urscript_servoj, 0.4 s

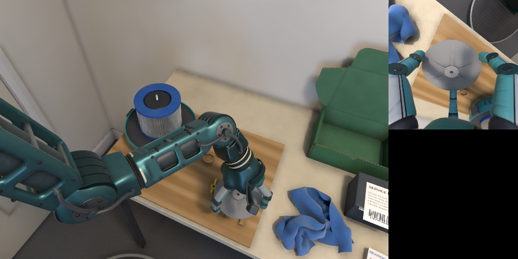R joints 31 9 80 -35 -69 -116, 384 -251 93, 1 0 -100, -3 100 0, 116, tips 0 -70 154, 56 32 153, -57 33 153. Torso joints 839. Base. Camera 51 -294 747, 57 28 -78, 43 -90 -1
servoj([0.5415, 0.1607, 1.3969, -0.6157, -1.2006, -2.0176])
rq_move(54)
set_thumb([0.000, -0.070, 0.154])
set_index([0.056, 0.032, 0.153])
set_middle([-0.057, 0.033, 0.153])
set_torso([0.839])
set_base([0.000, 0.000, 0.0000])

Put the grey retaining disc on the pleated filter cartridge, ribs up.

servoj([0.4358, 0.1634, 1.7318, -0.5998, -1.5269, -2.1544])
rq_move(79)
set_thumb([0.000, -0.051, 0.155])
set_index([0.032, 0.014, 0.152])
set_middle([-0.033, 0.014, 0.152])
set_base([0.000, 0.000, 0.0001])
